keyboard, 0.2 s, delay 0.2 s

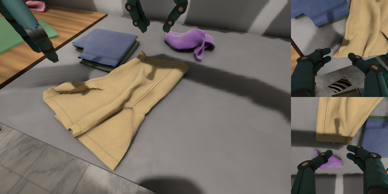R 24 119 309, 8 98 21, -95 1 32, 35, tips 0 -26 145, 12 26 146, -12 26 147. L -196 127 222, 3 100 0, 71 -2 -70, 42, tips 0 30 146, 12 -29 147, -12 -29 147. Base. Head 20 52. Camera 1026, 0 79 62, 100 0 0

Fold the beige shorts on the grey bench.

R> a11 f12 w15 i3 e1 l1 x1 thumb 0 -1 0 middle 0 1 1 L> a7 f10 s8 e4 j1 x2 thumb 0 -1 0 middle 0 1 1
